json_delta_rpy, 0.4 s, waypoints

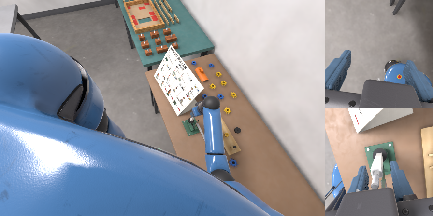R 496 43 964, 16 18 -97, 76 -65 0, 40. L 183 518 1056, 40 15 -91, 34 -94 0, 94. Base. Camera 85 33 1747, 39 23 -89, 51 -86 0

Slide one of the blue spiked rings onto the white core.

{"right": {"position": {"x": -26.0, "y": -53.8, "z": 31.4}, "rotation": {"roll": -2.5, "pitch": 2.2, "yaw": -2.9}, "grip": 0.57}, "left": {"position": {"x": -0.2, "y": -0.4, "z": 0.4}}, "base": {"forward": 0.0, "left": -0.2, "turn_left": 0.0}}
